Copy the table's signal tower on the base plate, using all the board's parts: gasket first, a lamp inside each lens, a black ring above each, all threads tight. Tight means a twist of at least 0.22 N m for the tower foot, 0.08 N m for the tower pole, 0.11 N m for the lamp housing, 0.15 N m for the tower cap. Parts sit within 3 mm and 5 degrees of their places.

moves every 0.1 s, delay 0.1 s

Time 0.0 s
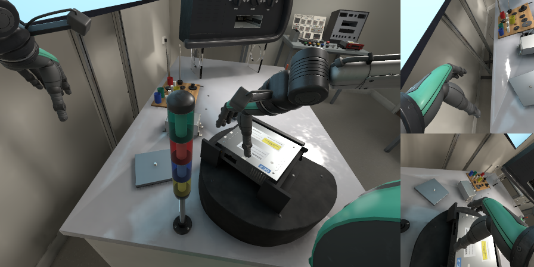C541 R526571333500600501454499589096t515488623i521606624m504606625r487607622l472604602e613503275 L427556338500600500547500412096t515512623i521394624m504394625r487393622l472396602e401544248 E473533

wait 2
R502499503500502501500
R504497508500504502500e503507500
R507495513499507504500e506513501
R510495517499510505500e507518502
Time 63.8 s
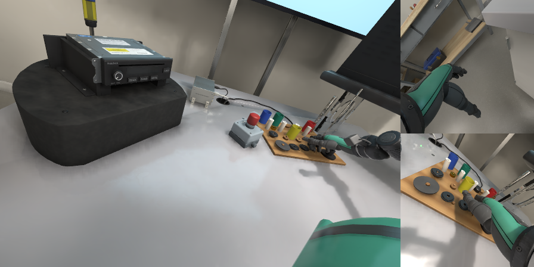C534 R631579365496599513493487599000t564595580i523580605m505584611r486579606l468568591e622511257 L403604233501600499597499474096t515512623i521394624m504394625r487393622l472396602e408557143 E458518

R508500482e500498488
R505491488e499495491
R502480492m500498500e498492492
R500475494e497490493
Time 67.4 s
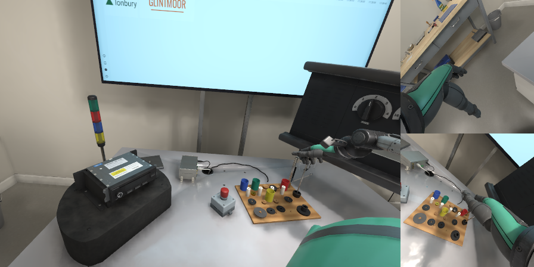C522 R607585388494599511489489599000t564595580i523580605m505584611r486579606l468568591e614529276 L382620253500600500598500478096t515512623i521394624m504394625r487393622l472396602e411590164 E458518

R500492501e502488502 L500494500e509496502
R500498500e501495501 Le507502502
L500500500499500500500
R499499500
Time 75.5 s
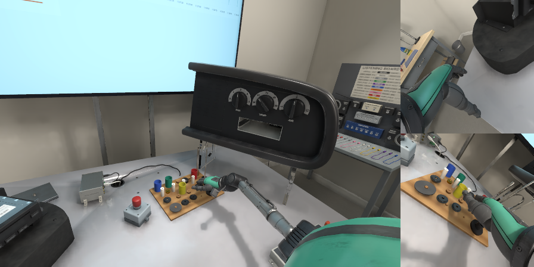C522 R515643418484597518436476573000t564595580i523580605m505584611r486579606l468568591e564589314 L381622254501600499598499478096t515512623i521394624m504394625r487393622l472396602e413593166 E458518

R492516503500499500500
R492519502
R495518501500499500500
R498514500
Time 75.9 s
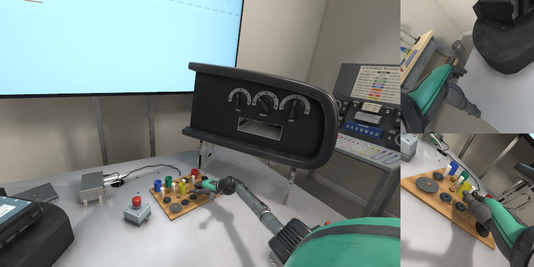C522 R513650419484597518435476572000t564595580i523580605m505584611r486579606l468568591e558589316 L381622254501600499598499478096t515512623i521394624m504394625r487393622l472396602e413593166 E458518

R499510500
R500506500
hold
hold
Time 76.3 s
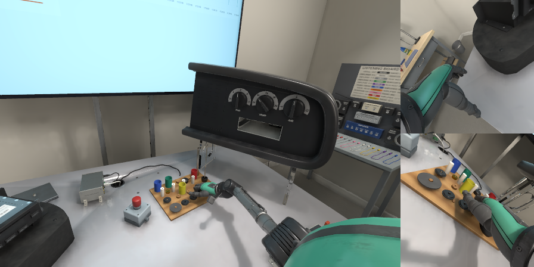C522 R512652420484597518435475572000t564595580i523580605m505584610r486579606l468568591e556589317 L381622254501600499598499478096t515512623i521394624m504394625r487393622l472396602e413593166 E458518

hold
R503502495
R506502490499501500500
R508502487499502499500
R508502485499502499500
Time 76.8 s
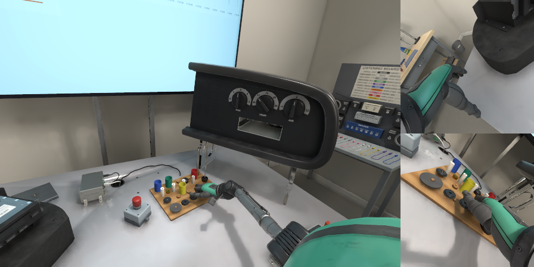C522 R514652417484597519436476573000t564595580i523580605m505587611r486579606l468568591e560591313 L381622254501600499598499478096t515512623i521394624m504394625r487393622l472396602e413593166 E458518

R509502482499502499500m500497500
R510502480499503500500m500496500
R511502477498504500500
R512502474498504499500m500495500
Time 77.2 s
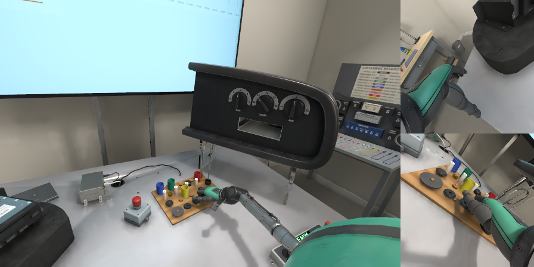C522 R518652409485597519439476575000t564595580i523580605m505586611r486579606l468568591e570594307 L381622254501600499598499478096t515512623i521394624m504394625r487393622l472396602e413593166 E458518

R511502472498504499500
R511502472498504499500m501495500
R510502472498504499500
R510502471498504499500
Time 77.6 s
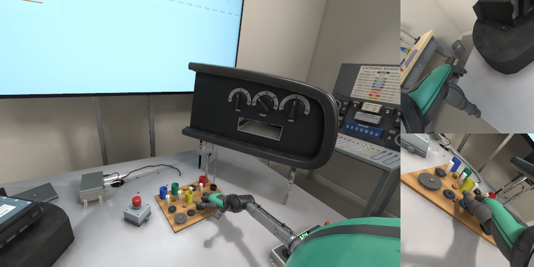C522 R522652399487597518443478579000t564595580i523580605m505584611r486579606l468568591e580595298 L381622254501600499598499478096t515512623i521394624m504394625r487393622l472396602e413593166 E458518

R509502471498504499500
R508502471498504499500
R507502471498504499500m499497500
R507502470498505499500
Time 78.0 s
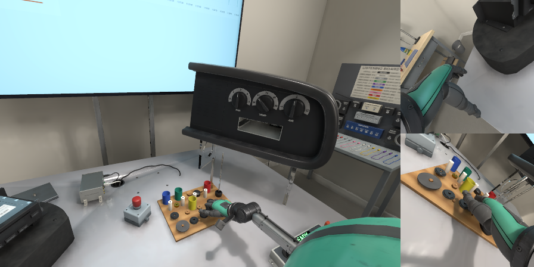C522 R525652388489598518448479582000t564595580i523580605m505584611r486579606l468568591e585597287 L381622254501600499598499478096t515512623i521394624m504394625r487393622l472396602e413593166 E458518

R507501470498505499500
R506501470498505499500
R504501471498505499500
R503501471498505499500
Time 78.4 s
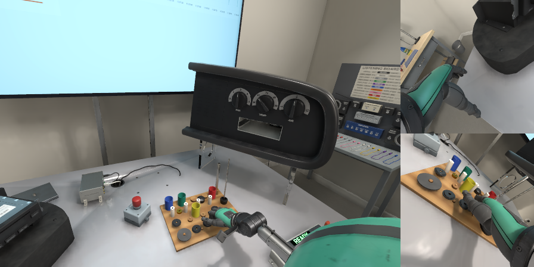C522 R527652376491598517453480586000t564595580i523580605m504583611r486579606l468568591e587599276 L381622254501600499598499478096t515512623i521394624m504394625r487393622l472396602e413593166 E458518

R503501470498504499500
R502501470498504499500
R501501470498505499500m501498500
R500501470498505500500
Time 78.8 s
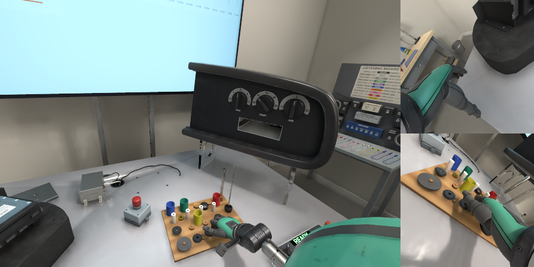C522 R528652365493598516459482589000t564595580i523580605m505583611r486579606l468568591e587601264 L381622254501600499598499478096t515512623i521394624m504394625r487393622l472396602e413593166 E458518

R499501470498505500500
R498500470498505499500m500499501
R496500472498505499500
R496500474498505499500
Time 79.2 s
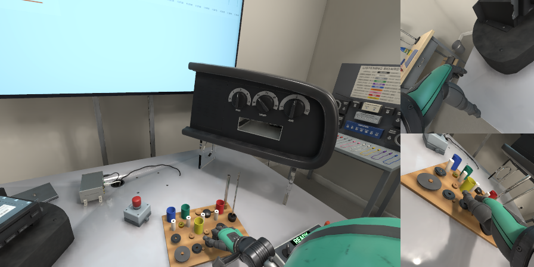C522 R528652355495599515464484592000t564595580i523580605m505584611r486579606l468568591e585602255 L381622254501600499598499478096t515512623i521394624m504394625r487393622l472396602e413593166 E458518

R496501477498504500500
R496501480498503500500m500498500e500496486
R497501484499503500500e505495492
R498499488e506495495
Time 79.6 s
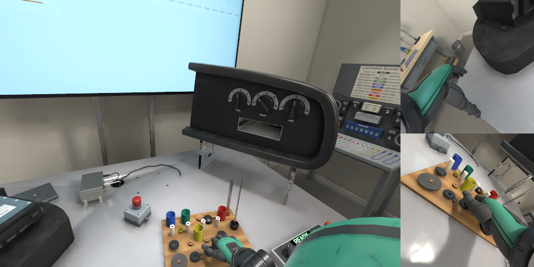C522 R526652346496599514470485594000t564595580i523580605m505584612r486579606l468568591e583602245 L381622254501600499598499478096t515512623i521394624m504394625r487393622l472396602e413593166 E458518

R498491493499501500500e505496498
R498479497m500498499e506496503
R499468500m500499499
R500463500m500501500
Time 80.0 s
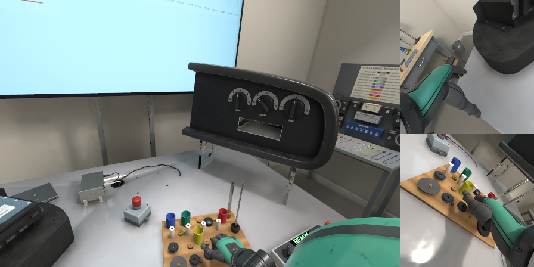C522 R526645344496599514471486595000t564595580i523580605m505582611r486579606l468568591e585600245 L381622254501600499598499478096t515512623i521394624m504394625r487393622l472396602e413593166 E458518

R500467500m500502500
R501477499
R501489499
R500496500
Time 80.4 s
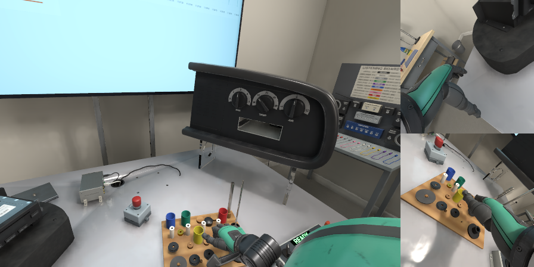C522 R526635344496599513471486595000t564595580i523580605m505584611r486579606l468568591e587599247 L381622254501600499598499478096t515512623i521394624m504394625r487393622l472396602e413593166 E458518

hold
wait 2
Rt502498501i500501502
Rt511480513i500506511m500503503r500495499
Rt507449532i500515518m500506507r501480491l501493497
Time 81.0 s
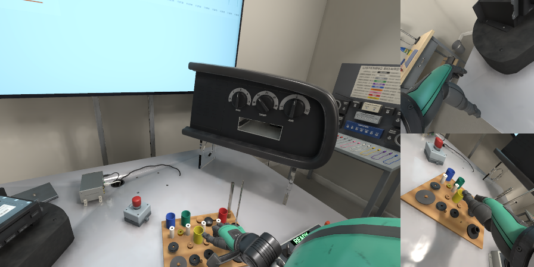C522 R526635344496599513471486595000t566594581i523581607m505584611r486578606l468568591e587599247 L381622254501600499598499478096t515512623i521394624m504394625r487393622l472396602e413593166 E458518

Rt480422541i501522514m501517512r502467476l506478487
Rt443417529i501514507m501517510r503470466l509473479
Rt447444512m501510505r502484473l512483476
Rt468470499i500501501m501505502l507494484
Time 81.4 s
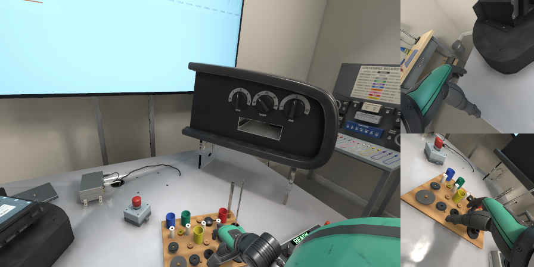C522 R526635344496599513471486595082t536506626i524604624m506603624r489543576l476543574e587599247 L381622254501600499598499478096t515512623i521394624m504394625r487393622l472396602e413593166 E458518

Rt489489497i500502500r501499495l502498492
Rr500499497l501499496
Rt498499499
R507499504499496499500t499506501i500492501m500494500
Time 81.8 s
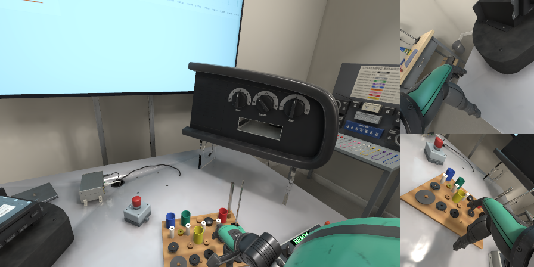C522 R526635344496599513471486595096t516488623i524606624m507606625r490540566l479539561e587599247 L381622254501600499598499478096t515512623i521394624m504394625r487393622l472396602e413593166 E458518

R518499512497489499500t499512501i500488501m500488500
R529499521494480497500t499516501i500489500m500488500
R536498527492471496500t500513500i500489500m500488500
R535496528493470496500t500512500i500488500m500488500
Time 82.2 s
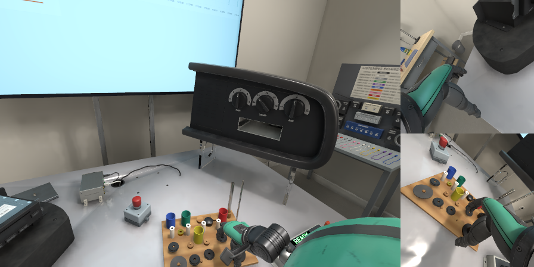C522 R534634349497600507452493587075t515503624i524592625m507594625r490540566l479539560e601588260 L381622254501600499598499478096t515512623i521394624m504394625r487393622l472396602e413593166 E458518

R529496523495477497500t500513500i500488500m500488500
R518498515497486498500t500513500i500489500m500488500
R508499506t500510500i500489500m500488500
Rt500503500i500497500m500497500l500500499
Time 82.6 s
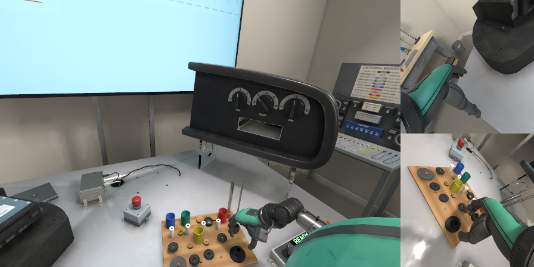C522 R544634357501600500429500570044t515518624i524577626m506578625r490540566l479539560e606579270 L381622254501600499598499478096t515512623i521394624m504394625r487393622l472396602e413593166 E458518

Rt501516497i499491499m500492498r500501498l500500498
Rt500501500i500498500m500497500r500500501l501500500
Rt501508498i500494499m500494499r501500500l501500500
Rt499494501i501502500m500501501r500500501l500500501
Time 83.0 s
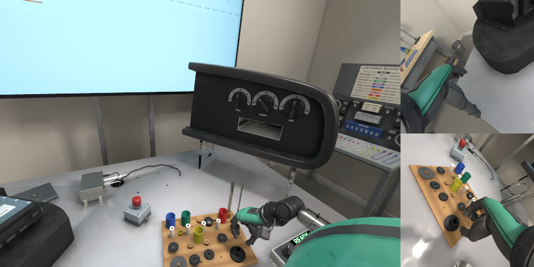C522 R544634357501600500429500570029t515527624i523570625m506571625r490540565l479539559e606579270 L381622254501600499598499478096t515512623i521394624m504394625r487393622l472396602e413593166 E458518

hold
hold
hold
hold
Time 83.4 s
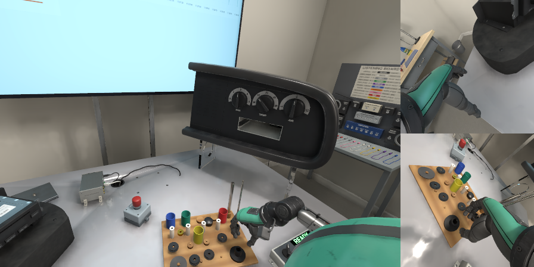C522 R544634357501600500429500570034t515522624i524571625m507571625r490540566l478539560e606579270 L381622254501600499598499478096t515512623i521394624m504394625r487393622l472396602e413593166 E458518

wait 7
R496507495
R493514491
R492519491
R495520494
